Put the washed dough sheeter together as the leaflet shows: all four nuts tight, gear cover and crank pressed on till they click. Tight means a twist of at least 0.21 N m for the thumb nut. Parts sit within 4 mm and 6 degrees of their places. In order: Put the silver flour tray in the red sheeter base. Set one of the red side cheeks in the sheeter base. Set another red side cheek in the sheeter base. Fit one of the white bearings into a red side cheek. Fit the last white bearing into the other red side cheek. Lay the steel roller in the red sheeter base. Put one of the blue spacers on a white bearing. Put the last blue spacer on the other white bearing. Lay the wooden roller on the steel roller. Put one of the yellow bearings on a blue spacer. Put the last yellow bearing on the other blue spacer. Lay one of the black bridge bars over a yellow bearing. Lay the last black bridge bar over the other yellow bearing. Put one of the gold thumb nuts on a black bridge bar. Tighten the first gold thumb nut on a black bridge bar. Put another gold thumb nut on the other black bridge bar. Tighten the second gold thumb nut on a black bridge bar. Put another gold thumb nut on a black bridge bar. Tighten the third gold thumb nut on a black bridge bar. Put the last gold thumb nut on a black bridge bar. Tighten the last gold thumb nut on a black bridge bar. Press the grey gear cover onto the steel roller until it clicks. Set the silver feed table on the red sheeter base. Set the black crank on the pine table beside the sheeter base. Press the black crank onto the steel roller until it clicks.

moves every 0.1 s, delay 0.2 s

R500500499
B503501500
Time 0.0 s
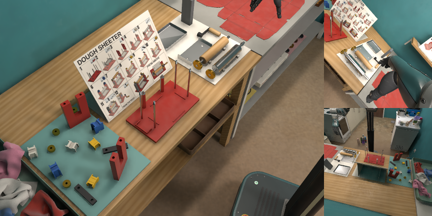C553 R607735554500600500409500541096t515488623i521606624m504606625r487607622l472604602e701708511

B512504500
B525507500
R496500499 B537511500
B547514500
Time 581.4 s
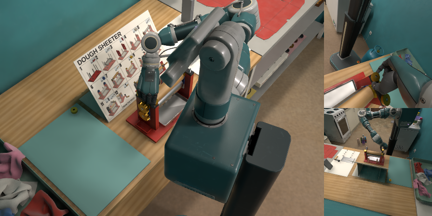C553 R490758452500600500490500400019t514523624i515568626m506545569r490541562l478541556e564685482

Rt490509499i510492499
Rt498509500i502492499
Rt505510499i496490498
Rt508510499i493489497
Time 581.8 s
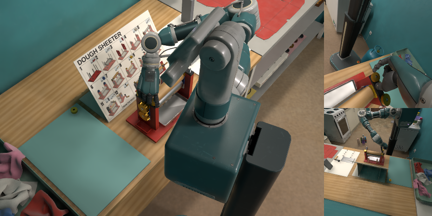C553 R490758452500600500490500400013t500527625i530564626m506545569r490541562l478541556e564685482

Rt509506500i494491498
Rt509505500
Rt509505499i494492497
Rt510505499i493492497
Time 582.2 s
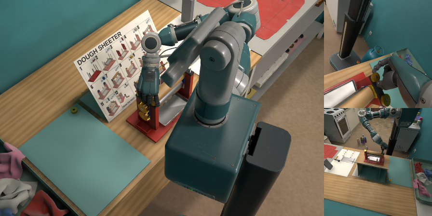C553 R490758452500600500490500400004t501534624i530560626m506545569r490541562l478541556e564685482

Rt511505498i493492496
Rt511506498i493491496
Rt510508498i493491497
Rt509509498i494490497
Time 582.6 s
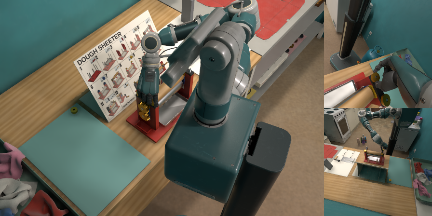C553 R490758452500600500490500400009t505530624i525563626m506545569r490541562l478541556e564685482

Rt508510497
Rt503499499i498500499
Rt501496499i499503499
Rt500495500i500504500
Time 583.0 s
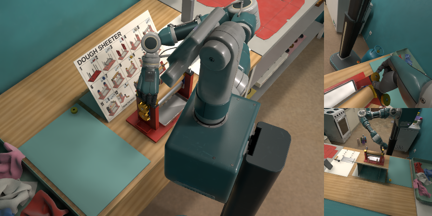C553 R490758452500600500490500400013t514527625i516565626m506545569r490541562l478541556e564685482

Rt496497500i505502500
Rt489501500i511499500
Rt485506500i514494500
Rt486508500i512492500
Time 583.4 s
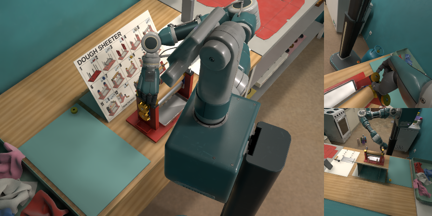C553 R490758452500600500490500400019t514523624i516569625m506545569r490541562l478541556e564685482

Rt495508500i505492499
Rt503510500i498491499
Rt508511500i494490498
Rt509506500
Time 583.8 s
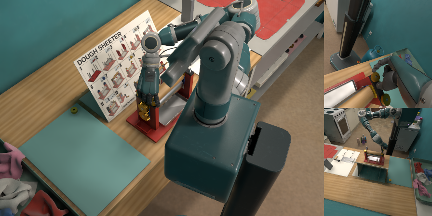C553 R490758452500600500490500400008t498530624i532561625m506545569r490541562l478541556e564685482

Ri494493497
Rt508504499
Rt509505499i494493497
Rt510505498i493493497
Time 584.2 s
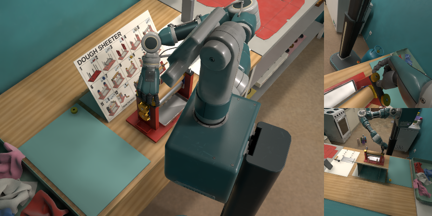C553 R490758452500600500490500400004t502533625i529559626m506545569r490541562l478541556e564685482

Rt511506498i493493497
Rt511507498i493492497
Rt510508498i494491497
Rt509509497
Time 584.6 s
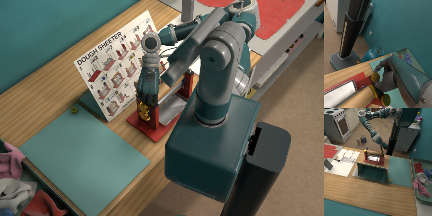C553 R490758452500600500490500400010t507529624i523563626m506545569r490541562l478541556e564685482

Rt504500499i497500499
Rt502498500i499503500
Rt501496500i499504500
Rt498497500i502503500
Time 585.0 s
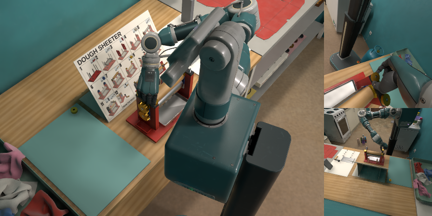C553 R490758452500600500490500400013t514526624i516564626m506545569r490541562l478541556e564685482

Rt492499500i508500500
Rt486504500i513496500
Rt485507500i514493500
Rt491508500i508492500
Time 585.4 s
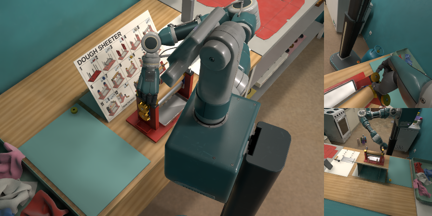C553 R490758452500600500490500400019t512523624i519568625m506545569r490541562l478541556e564685482

Rt500509500i501492499
Rt507511499i495490498
Rt508510499i493490497
Rt508505500i494492498
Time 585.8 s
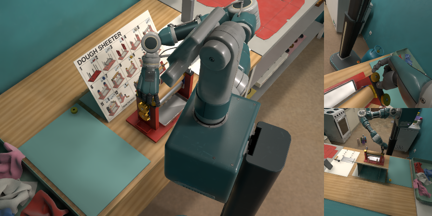C553 R490758452500600500490500400006t498531625i532560626m506545569r490541562l478541556e564685482

R500500499t508505499i495493497
R500500499t509504499i494493497
Rt510505499i494493497
Rt511505498i493493497
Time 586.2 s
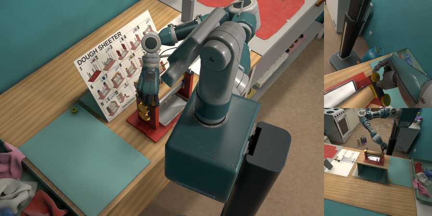C553 R490758452500600500490500400005t502533625i528560626m506545569r490541562l478541556e564685482

Rt511507498i493492497
Rt511508498i494491497
Rt510509498i496490497
Ri497490497
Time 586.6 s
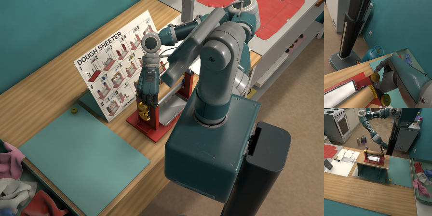C553 R490758452500600500490500400011t508528624i521564626m506545569r490541562l478541556e564685482

Rt503499499i497501499
Rt502496499i499504499
Rt500496500i501504500
Rt495498500i506502500
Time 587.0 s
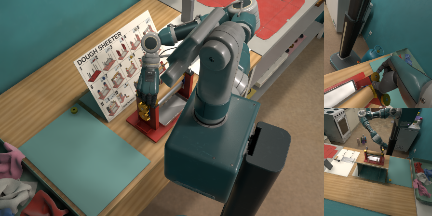C553 R490758452500600500490500400014t514526625i515565626m506545569r490541562l478541556e564685482

Rt488502500i512498500
Rt485507500i514494500
Rt489509500i511492500
Rt496509500i503492500
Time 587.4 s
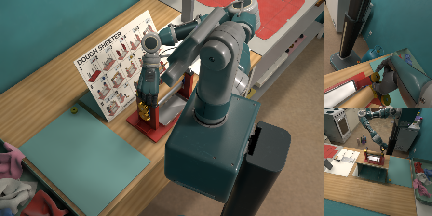C553 R490758452500600500490500400019t509523624i522568625m506545569r490541562l478541556e564685482

Rt504510499i497491498
Rt508510499i494489497
Rt509506500i494491498
hold
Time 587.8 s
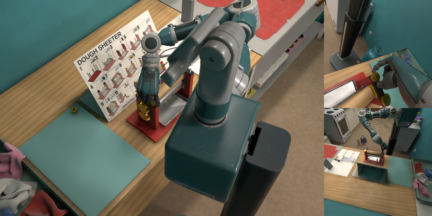C553 R490758452500600500490500400004t499533624i531560626m506545569r490541562l478541556e564685482

Rt509505499i494492497
Rt510505499i493493497
Rt511505498i492493496
Rt512506498i493492496
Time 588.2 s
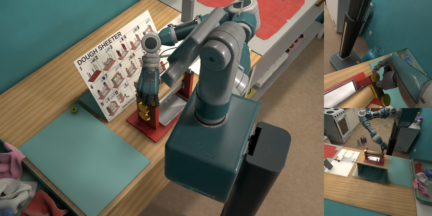C553 R490758452500600500490500400006t501532625i529560626m506545569r490541562l478541556e564685482

Rt512508498i494491497
Rt510509498i495490497
Rt509510498i496490497
Rt504499499i497499499
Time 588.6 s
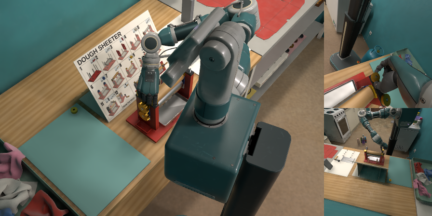C553 R490758452500600500490500400012t509528624i520564626m506545569r490541562l478541556e564686482

Rt502496499i499502499
Rt501495500i500504500
Rt498497500i504502500
Rt491500500i510499500
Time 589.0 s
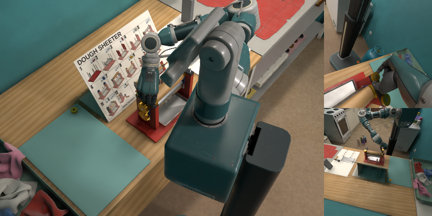C553 R490758452500600500490500400015t514526624i515566626m506545569r490541562l478541556e564685482

Rt486505500i514495500
Rt486508500i513493500
Rt492509500i506492500
Rt501509500i499491499
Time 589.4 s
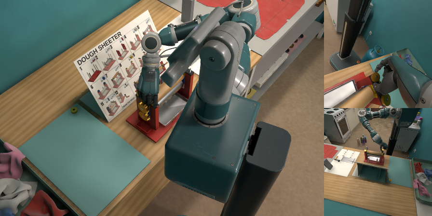C553 R490758452500600500490500400017t506524624i525567625m506545569r490541562l478541556e564685482

Rt507510499i494490497
Rt508509499i493489497
Rt509505500i494492498
Rt509505500i494492497
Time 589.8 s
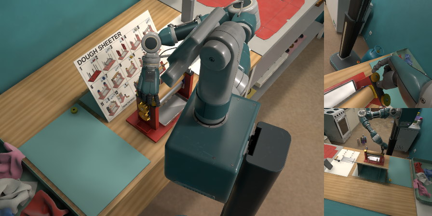C553 R490758452500600500490500400004t500533624i531560626m506545569r490541562l478541556e564685482

Rt510505499i494492496
Rt510505498i493492496
Rt511506498i493492496
Rt511506498i493491497
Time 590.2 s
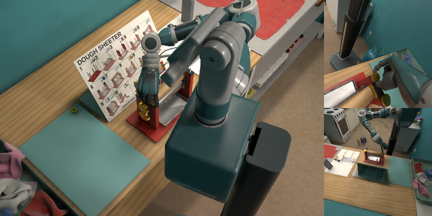C553 R490758452500600500490500400007t503532624i527562626m506545569r490541562l478541556e564685482

Rt510508498i494490497
Rt509509498i495490497
hold
Rt502497500i499501500
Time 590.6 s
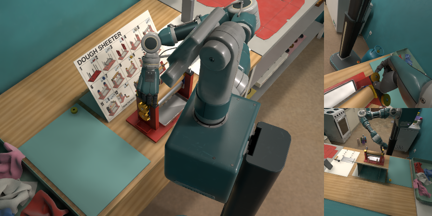C553 R490758452500600500490500400012t510528624i520565626m506545569r490541562l478541556e564686482

Rt501495500i500504500
Rt499495500i502503500
Rt493498500i507501500
Rt486503500i512497500
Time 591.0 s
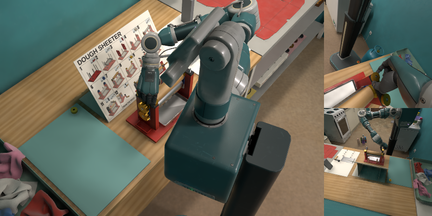C553 R490758452500600500490500400015t515526625i515566626m506545569r490541562l478541556e564685482

R500500498t485507500i514493500
Rt490508499i509492499
Rt498509499i502492499
Rt505510499i496491498
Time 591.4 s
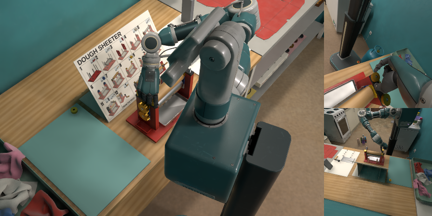C553 R490758452500600500490500400015t502526625i528565626m506545569r490541562l478541556e564685482

Rt508510499i494489497
Rt508505500i494492498
Rt508504500
Rt509504500i494493498
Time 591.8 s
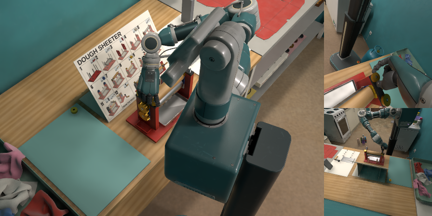C553 R490758452500600500490500400003t500534624i530559625m506545569r490541562l478541556e564685482

Rt510505499i494493497
Rt510505498i493493496
Rt511506498i493493497
Rt511507498i494492497
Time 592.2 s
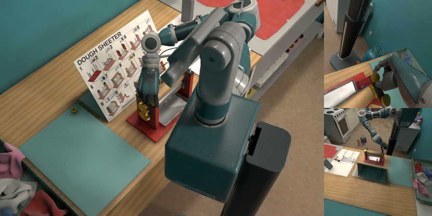C553 R490758452500600500490500400007t504531625i526561626m506545569r490541562l478541556e564685482

Rt510509498i495491497
hold
Rt503499500i497501500
Rt502496500i499504500
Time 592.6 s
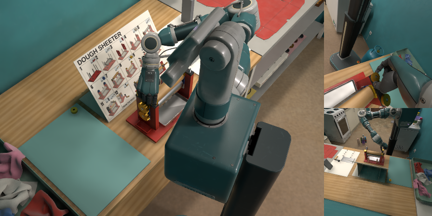C553 R490758452500600500490500400013t512527625i518564626m506545569r490541562l478541556e564686482

Rt501496500
Rt496497500i504502500
Rt489501500i510499500
Rt485506500i514495500
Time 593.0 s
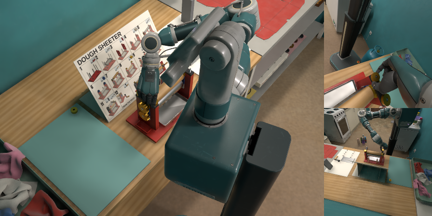C553 R490758452500600500490500400018t515524625i516568625m506545569r490541562l478541556e564685482

Rt487508499i512493499
Rt495509499i505492499
Rt503509499i498491498
Rt508510499i494490498
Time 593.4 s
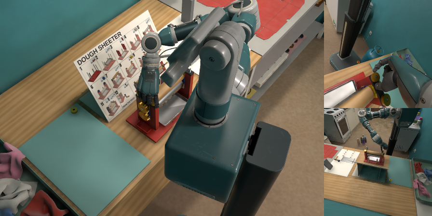C553 R490758452500600500490500400012t499527625i530564625m506545569r490541562l478541556e564685482

Rt509506500
hold
Rt509505500i495493498
Rt510505499i494493497
